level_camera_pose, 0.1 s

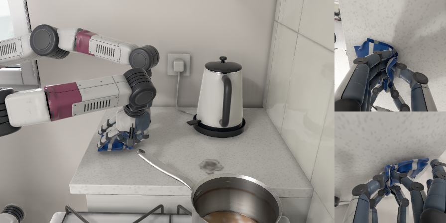R -111 472 829, -18 88 44, -98 -14 -12, 2, tips 0 -12 145, 23 86 141, 0 8 146, -23 86 141. L -110 472 903, -19 98 0, 98 19 5, 1, tips 0 8 143, 23 -6 145, 0 -11 147, -23 -6 145. Camera 1416, 0 41 91, 100 0 0
R472618457482588544402486488002t500500500i500500500m500500500r500500500 L473618476481598500598519505001t500500500i500500500m500500500r500500500

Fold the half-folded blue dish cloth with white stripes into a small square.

R473618457483588544402487488000t500504498i500500501m500494497 L473618476482598500598518505000t500496498m500506498
